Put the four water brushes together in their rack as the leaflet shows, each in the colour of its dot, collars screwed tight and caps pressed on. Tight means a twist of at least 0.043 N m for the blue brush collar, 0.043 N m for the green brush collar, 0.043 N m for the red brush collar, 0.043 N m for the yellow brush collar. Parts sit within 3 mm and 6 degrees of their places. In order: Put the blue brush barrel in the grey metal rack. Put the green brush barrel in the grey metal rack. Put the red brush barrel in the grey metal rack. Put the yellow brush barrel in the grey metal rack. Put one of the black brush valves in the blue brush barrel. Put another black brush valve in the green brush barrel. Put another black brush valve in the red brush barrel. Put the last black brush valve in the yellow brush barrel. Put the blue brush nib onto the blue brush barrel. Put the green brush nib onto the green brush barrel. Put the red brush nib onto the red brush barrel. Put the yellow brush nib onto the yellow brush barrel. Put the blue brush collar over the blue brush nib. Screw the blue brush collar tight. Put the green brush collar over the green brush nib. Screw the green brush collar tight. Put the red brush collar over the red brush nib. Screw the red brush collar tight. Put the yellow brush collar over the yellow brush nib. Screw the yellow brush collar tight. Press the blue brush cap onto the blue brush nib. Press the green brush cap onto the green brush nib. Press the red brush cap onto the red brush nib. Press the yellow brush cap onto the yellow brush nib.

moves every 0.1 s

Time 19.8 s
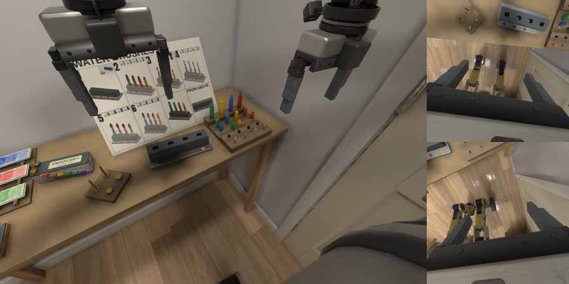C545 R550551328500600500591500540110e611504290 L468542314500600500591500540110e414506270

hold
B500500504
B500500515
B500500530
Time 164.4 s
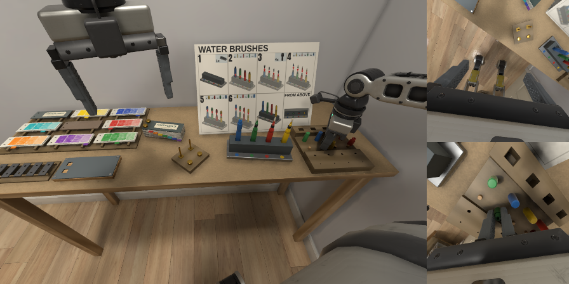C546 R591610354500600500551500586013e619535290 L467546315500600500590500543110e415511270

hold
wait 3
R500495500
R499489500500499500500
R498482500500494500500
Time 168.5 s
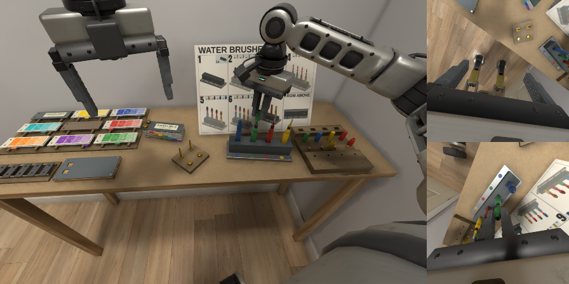C545 R531575350500600500426500567013e591537315 L465541314500600500591500541110e411506269

R500506500
R500506500
R500506500
R500506500
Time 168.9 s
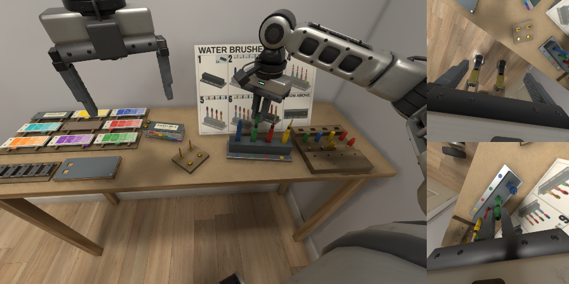C545 R531577350500600500426500567013e591538315 L465541314500600500591500541110e411506269

R500506500
R500505500
R500505500
R500506500
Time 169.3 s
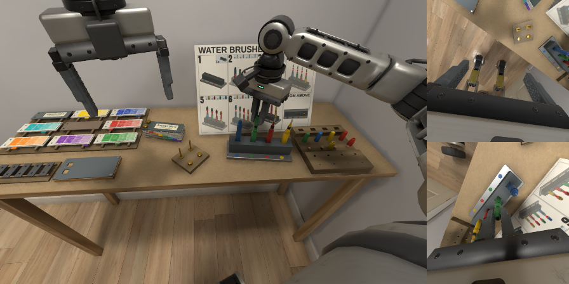C545 R531579350500600500426500567013e591539314 L465541314500600500591500541110e411506269

R500506500
R500506500
R500506500
R500506500
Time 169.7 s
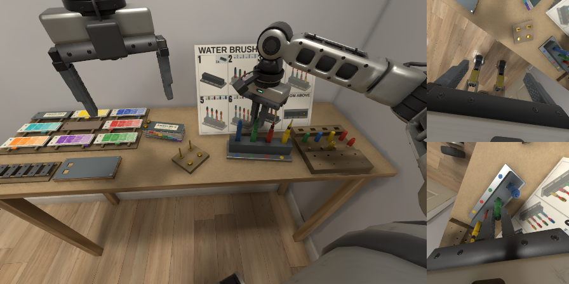C545 R531582350500600500426500567013e592540314 L465541314500600500591500541110e411506269

R500504500
R500502500
hold
hold
R500502500500521500500
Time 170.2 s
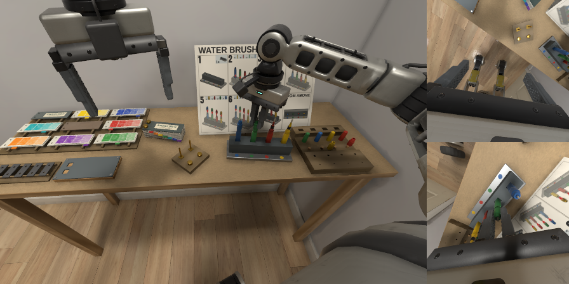C545 R531583350500600500426500567013e592540314 L465541314500600500591500541110e411506270

R500502500500542500500
R500502500500551500500e500499500
R500502500500552500500
R500502500500553500500
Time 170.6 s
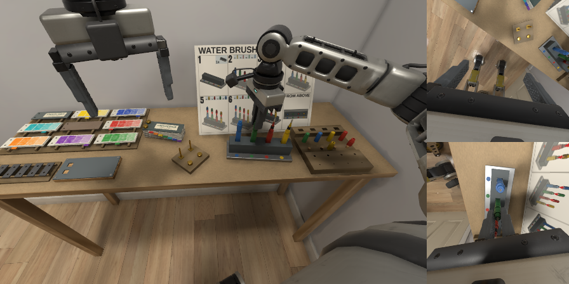C545 R531583350500600500484500599013e592540314 L465541314500600500591500541110e411506270

R500502500500553500500
R500502500500552500500
R500502500500552500500
R500502500500552500500e500500500
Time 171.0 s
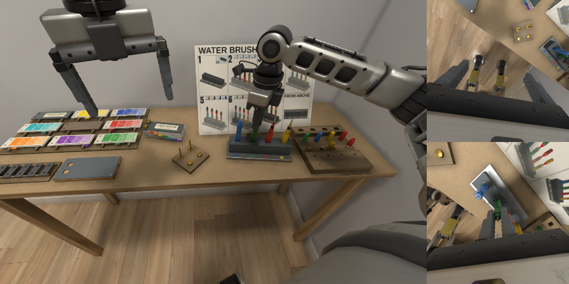C545 R531583350500600500557500582013e592541314 L465541314500600500591500541110e411506270

R500502500500552500500
R500502500500552500500
R500502500500553500500
R500502501500553500500
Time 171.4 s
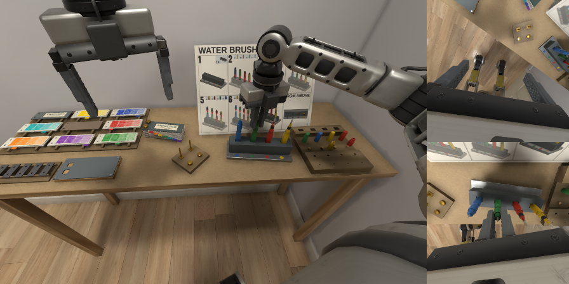C545 R530583350500600500598500519013e592541314 L465541314500600500591500541110e411506270

R500502501500552500500e500500500
R500502501500552500500
R500502500500553500500
R500502500500553500500
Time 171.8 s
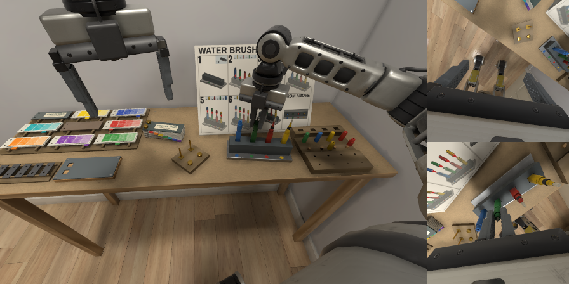C545 R530583350500600500584500446013e591542314 L465541314500600500591500541110e411506270

R500502501500552500500
R500502501500552500500e502499499
R501502500500552500500
R501502500500553500500
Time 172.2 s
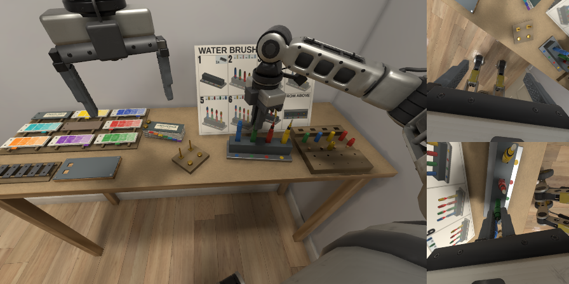C545 R530583350500600500523500403013e592542314 L465541314500600500591500541110e411506270

R500502501500549500515
R500502501500531499509
R500502500500512499500
hold
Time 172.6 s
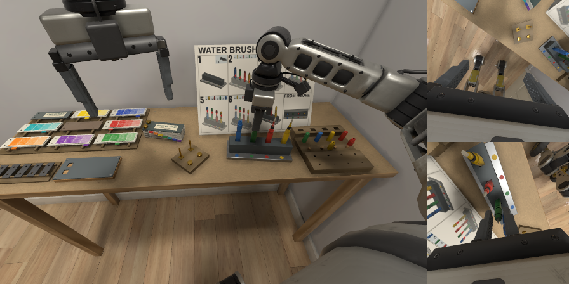C545 R530584350500600500476500403022e591543314 L465541314500600500591500541110e411506269

R500500500500496500500
R500500500500477500500
R500500500500456500500
R500499500500446500500
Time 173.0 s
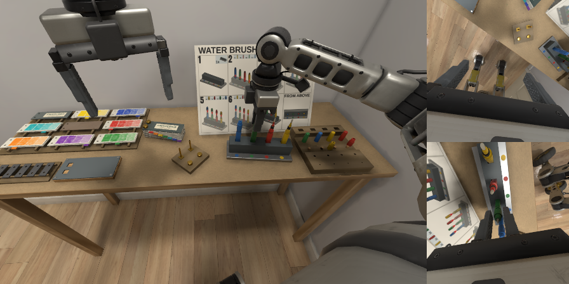C545 R530584350500600500509500400022e591543314 L465541314500600500591500541110e411506269

R500499500500444500500
R500500500500444500500e503496499
R500500500500444500500
R500500500500444500500
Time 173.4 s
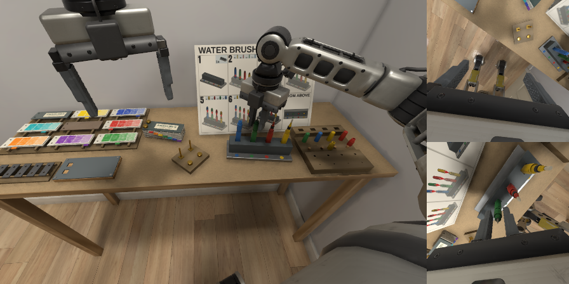C545 R530584350500600500580500439022e592542314 L465541314500600500591500541110e411506269

R500500500500443500500
R500500500500444500500
R500500500500444500500
R500500500499444500500
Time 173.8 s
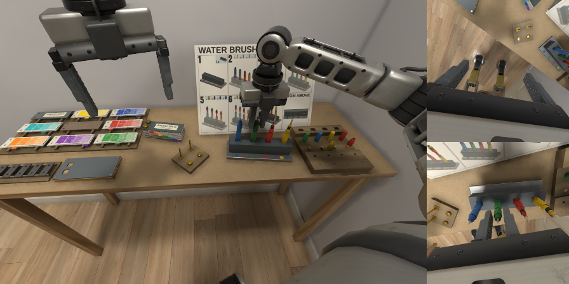C545 R530584350500600501598500518022e592542314 L465541314500600500591500541110e411506269

R500500500500444500500e501496500
R500500500500444500500
R501500500500444500500
R500501500500443500500
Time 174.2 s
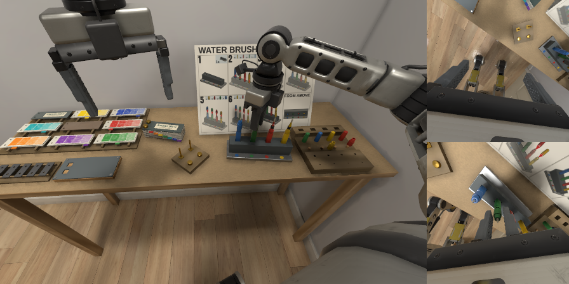C545 R530584350500600500553500585022e592541314 L465541314500600500591500541110e411506270

R500501500500443500500
R500500500500444500500
R500500500500444500500
R500500500501444500500e501495500
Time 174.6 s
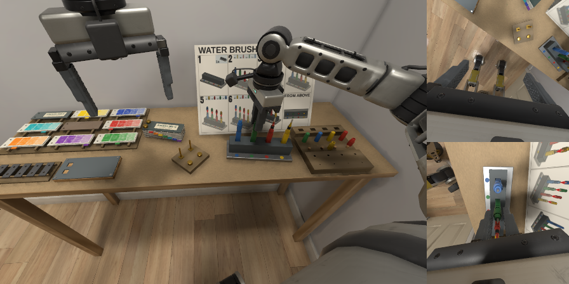C545 R531584350500600500472500596022e592541314 L465541314500600500591500541110e411506269

R500500500501444500500
R500499500500444500500
R500500500500444500500
R500500500500444500500
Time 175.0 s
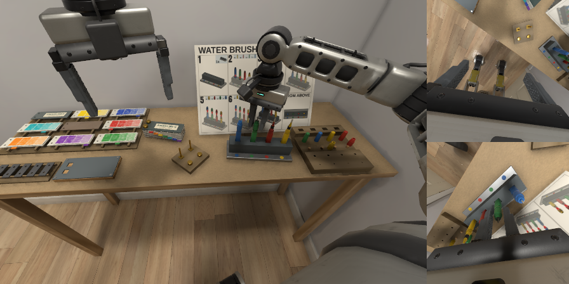C545 R530584350500600500410500544022e592540314 L465541314500600500591500541110e411506269

R500500500500444500500
R500500500500444500500
R500500500500444500500
R500500500500444500500e501496500
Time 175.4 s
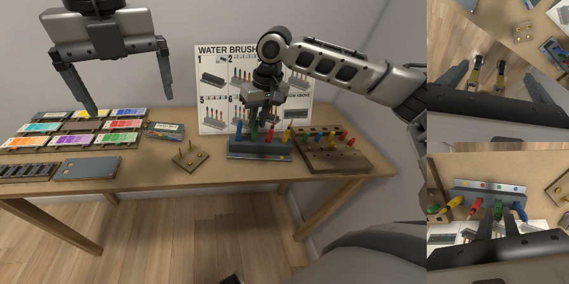C545 R531584350500600500407500464022e592540314 L465541314500600500591500541110e411506269

R500500500500447500500
R500500500500467500500
R500500500500488500500
hold
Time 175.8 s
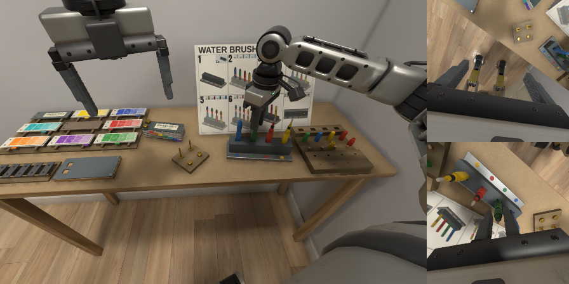C545 R530584350500600500436500423022e592539314 L465541314500600500591500541110e411506269

R500500500500500500478
hold
hold
hold
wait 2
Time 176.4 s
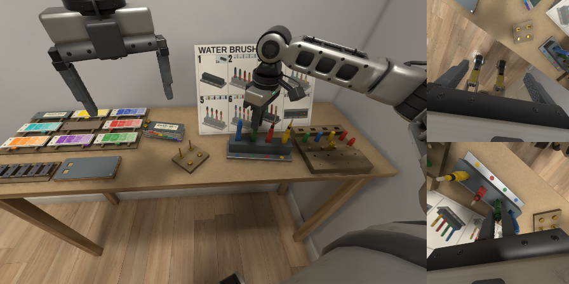C545 R530584350500600500436500423014e592539314 L465541314500600500591500541110e411506269

R500500500500523500500
R500500500500546500500
R500501500500555500500
R500501500500556500500
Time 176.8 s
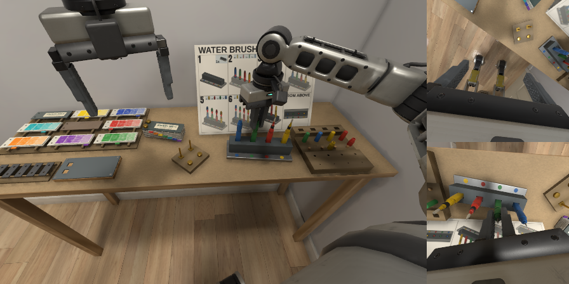C545 R530584350500600500403500476014e592539314 L465541314500600500591500541110e411506270

R500500500500556500500
R500500500500556500500e500498500
R500500500500556500500
R500500500500557500500
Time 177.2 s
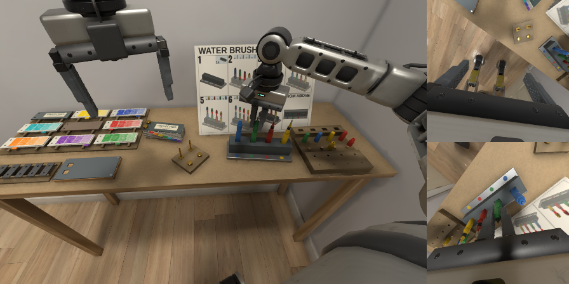C545 R530584350500600500417500556014e592540314 L465541314500600500591500541110e411506270

R500501501500557500500
R500501501500556499500
R500500500500556499500
R500500500500556500500
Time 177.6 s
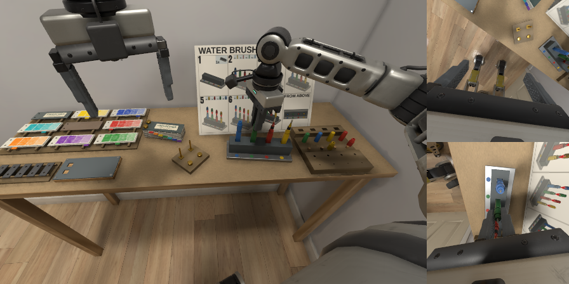C545 R530584350500600500486500599014e592541314 L465542314500600500591500541110e411506270

R501500500500556500500e501497500
R501500501500556500500
R500500501500556500500
R500501500500556500500
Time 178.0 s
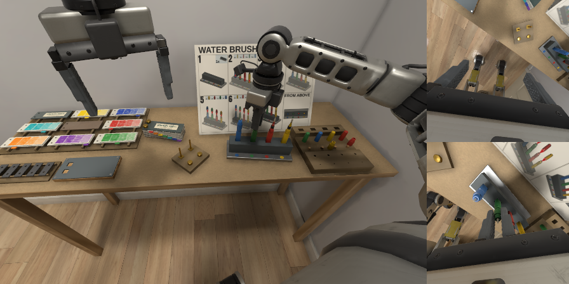C545 R530584350500600500563501577014e592540314 L465541314500600500591500541110e411506269

R500501500500556500500
R500500500500557499500
R500500500500557499500
R500500500500556500500
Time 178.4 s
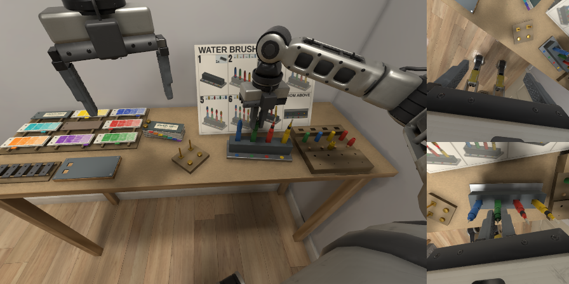C545 R530584350500600500600500505014e592541314 L465541314500600500591500541110e411506269

R501501500500556500500e501500499
R501501500500556500500
R500500500500556500500
R500500500500556500500
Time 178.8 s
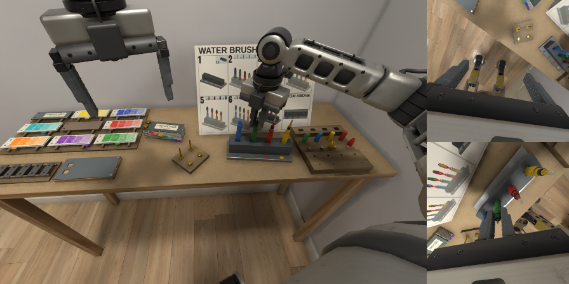C545 R530584350500600500571500429014e592542314 L465541314500600500591500541110e411506270

R500500500500556499500
R500500500500556499500e501498500
R500500501500556500500
R501500500500553500514
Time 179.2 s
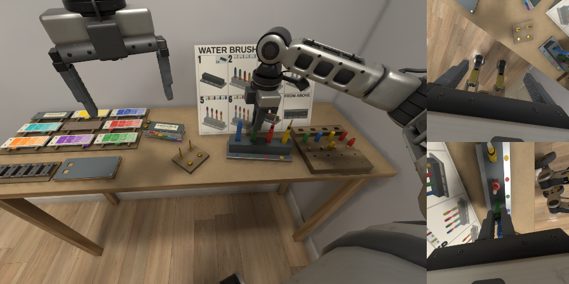C545 R530584350500600500496500400014e592542314 L465541314500600500591500541110e411506270

R500500500500534500508
hold
R500500500
R500500500500496500500
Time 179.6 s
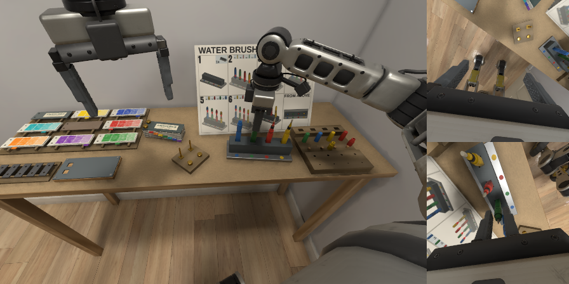C545 R531584350500600500477500403022e592543314 L465541314500600500591500541110e411506269

R500500500500477500500
R500500500500456500500
R500500500500446500500
R500500500500444500500
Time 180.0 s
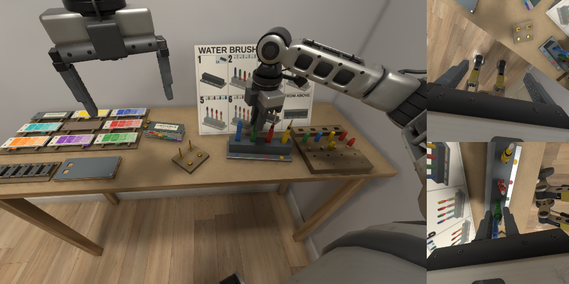C545 R530584350500600500539500408022e591543314 L465541314500600500591500541110e411506269

R500500500500443500500
R500500500500444500500e501496500
R500500500500444500500
R500500500500444500500
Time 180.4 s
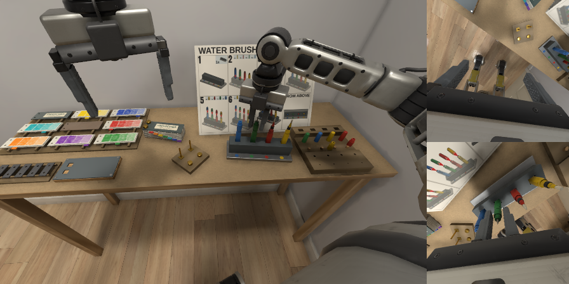C545 R530584350500600500594500467022e592542314 L465541314500600500591500541110e411506270

R500500500500444500500
R500500500500444500500
R500500500500444500500
R500500500500444500500
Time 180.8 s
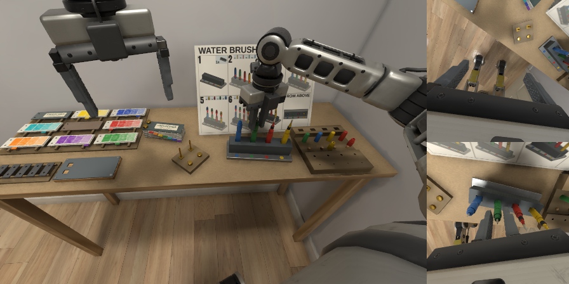C545 R530584350500600500588500548022e592542314 L465541314500600500591500541110e411506270

R500500500500443500500e501497500
R500500500500443500500
R500500500500444500500
R500500500500444500500
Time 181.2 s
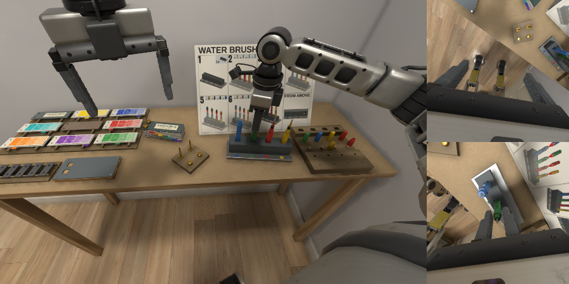C545 R530584350500600500524500597022e592541314 L465541314500600500591500541110e411506269

R500500500500444500500
R500500500500444500500e501496500
R500501500500444500500
R500500500501444500500
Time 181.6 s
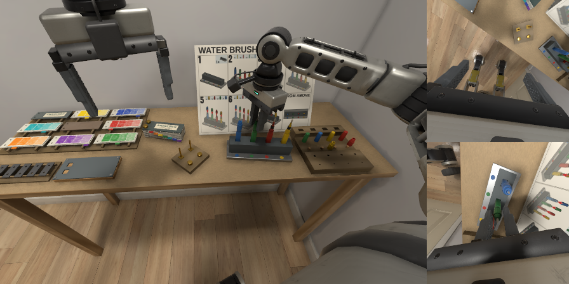C545 R531584350500600500444500583022e592540314 L465541314500600500591500541110e411506269

R500500500500444500500
R500500500500444500500
R500500500500444500500
R500500500500444500500
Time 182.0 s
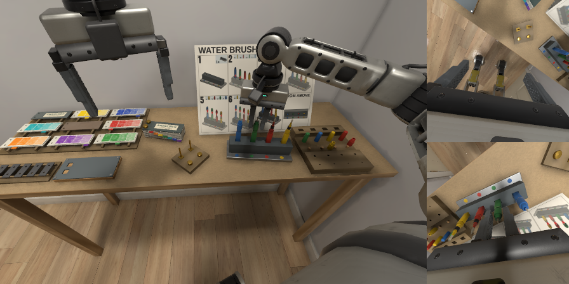C545 R531584350500600500401500515022e592540314 L465541314500600500591500541110e411506269

R500500500500444500500e501496500
R500500500500443500500
R500500500500443500500
R500500500500448500500
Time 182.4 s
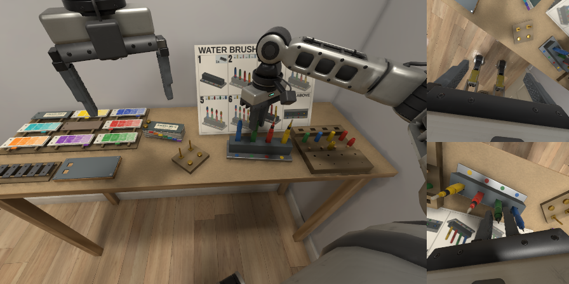C545 R530584350500600500423500437022e592539314 L465541314500600500591500541110e411506269

R500500500500467500500
hold
hold
R500500500500500500478
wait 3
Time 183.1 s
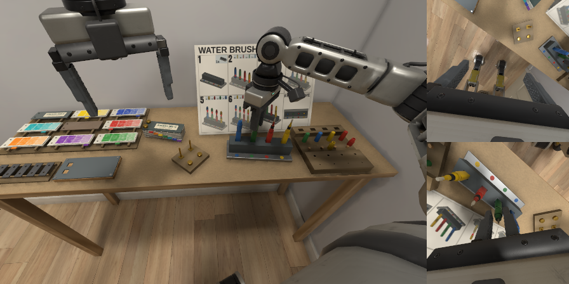C545 R530584350500600500437500423022e592539314 L465541314500600500591500541110e411506269

hold
hold
hold
hold
R500500500500523500500
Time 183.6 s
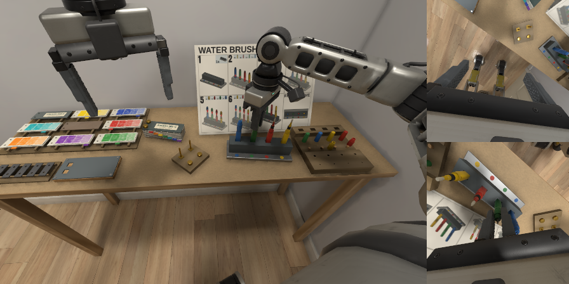C545 R530584350500600500436500423014e592539314 L465541314500600500591500541110e411506269

R500500500500546500500
R500500500500556500500
R500500500500556500500e500499500
R500500500500556500500
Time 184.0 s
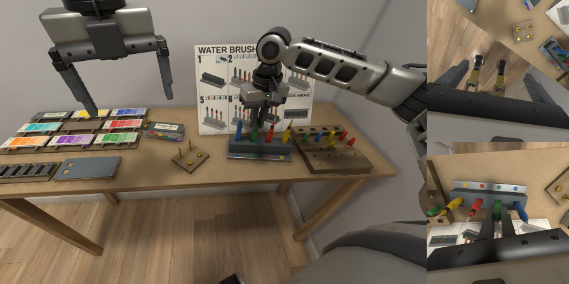C545 R530584350500600500401500486014e592540314 L465541314500600500591500541110e411506269

R500500500500556500500
R500500500500556500500
R500500500500556500500
R500500501500556500500
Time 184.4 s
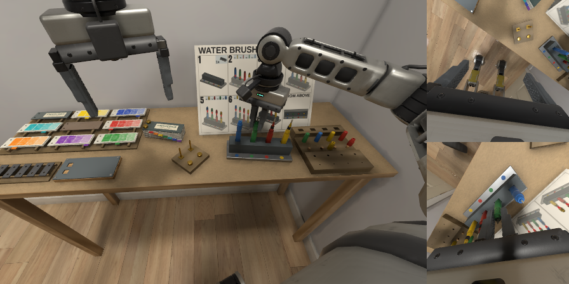C545 R531584350500600500423500564014e592540314 L465541314500600500591500541110e411506269

R500500501500556499500e501498500
R500500500500557499500
R500500500501557500500
R500501500501556500500
